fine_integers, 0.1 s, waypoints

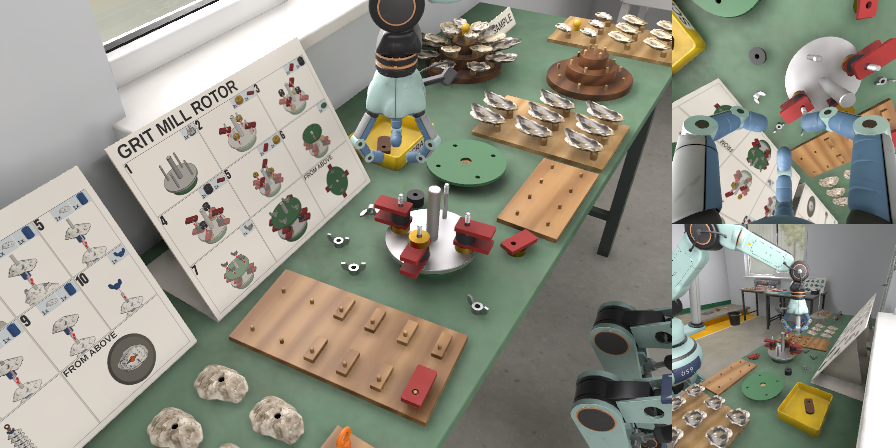R 521 193 900, 0 0 -100, -38 93 0, 41, tips 0 -28 133, 25 14 133, -25 15 132. Base. Camera 200 930 1441, 39 -66 -65, -88 -47 -6
52093,19299,89954,-6059,30795,-21,4131,0,-2823,13273,2489,1416,13293,-2513,1464,13236,0,0,0

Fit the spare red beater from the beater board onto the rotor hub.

52152,19215,89945,-6133,30764,-54,4237,0,-3021,13375,2635,1514,13397,-2654,1514,13387,24,-52,3
